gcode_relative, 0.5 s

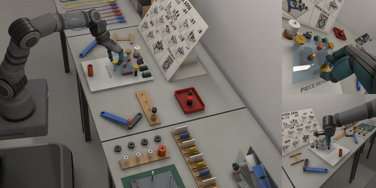R 489 105 65, 0 0 -100, 79 -62 0, 18, tips 12 21 104, 17 53 105, 3 52 105. Camera 353 -1159 1134, 14 69 -71, 99 -16 4

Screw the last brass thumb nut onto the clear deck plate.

G91 G1 X0.8 Y-1.4 Z-0.1 A-0.1 B-0.4 C-23.5 S3.4
